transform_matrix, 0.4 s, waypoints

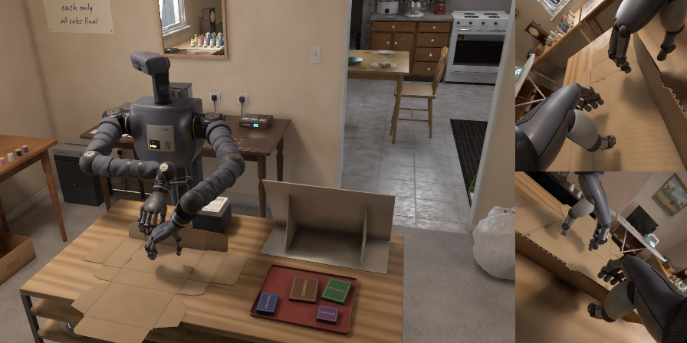R 556 147 49, 24 -2 -97, 97 -7 24, 52, tips 15 13 124, 21 80 125, 4 81 125, -13 81 122, -28 83 109. L 671 229 48, 0 0 -100, -20 98 0, 62, tips 15 -8 124, 21 -85 125, 4 -86 125, -12 -86 122, -28 -88 109. Base. Camera 1845 807 945, -88 -20 -43, -21 98 -3
right matrix: 0.069 0.968 0.240 0.556 0.998 -0.067 -0.016 0.147 0.000 0.240 -0.971 0.049; gripper: 0.052; thumb: 0.015 0.013 0.124; index: 0.021 0.080 0.125; middle: 0.004 0.081 0.125; ring: -0.013 0.081 0.122; little: -0.028 0.083 0.109
left matrix: -0.980 -0.200 -0.002 0.671 -0.200 0.980 0.001 0.229 0.001 0.001 -1.000 0.048; gripper: 0.062; thumb: 0.015 -0.008 0.124; index: 0.021 -0.085 0.125; middle: 0.004 -0.086 0.125; ring: -0.012 -0.086 0.122; little: -0.028 -0.088 0.109
base: 0.000 0.000 0.000

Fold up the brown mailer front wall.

right matrix: 0.069 0.969 0.239 0.552 0.998 -0.067 -0.016 0.145 0.000 0.240 -0.971 0.052; gripper: 0.053; index: 0.021 0.081 0.125
left matrix: -0.981 -0.196 -0.001 0.671 -0.196 0.981 0.001 0.229 0.001 0.002 -1.000 0.046; middle: 0.004 -0.085 0.125; ring: -0.012 -0.087 0.122; little: -0.027 -0.089 0.110
base: 0.000 0.000 -0.001
